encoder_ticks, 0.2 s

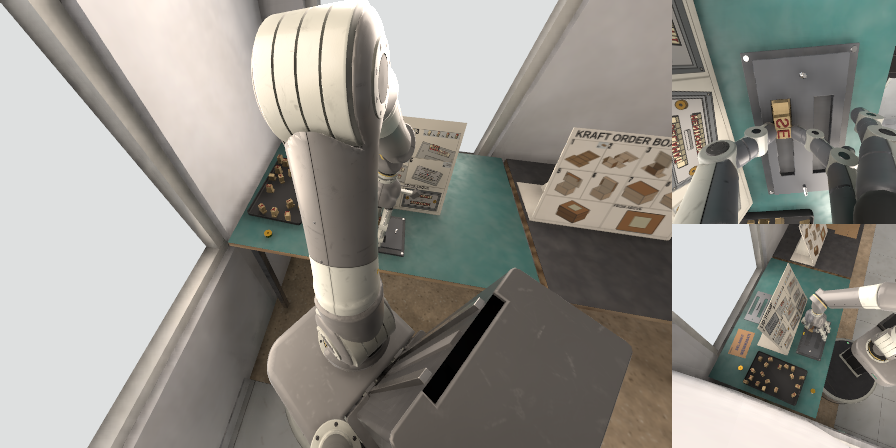R joints 3 14 -59 130 3 54 153, 264 -316 45, 0 4 -100, -48 88 3, 15, tips 0 -21 176, 30 96 176, 0 18 178, -30 95 176. Torso joints 619. Base. Head -42 54. Camera -6 107 679, 43 -40 -81, -68 -74 0
2084,2202,1377,3525,2081,2663,3790,15,0,-21,176,30,96,176,0,18,178,-30,95,176,619,0,0,2048,1565,2663

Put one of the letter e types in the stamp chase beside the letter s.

2085,2203,1378,3524,2081,2664,3789,18,0,-24,176,30,96,176,0,19,178,-30,94,177,619,0,0,2048,1565,2663
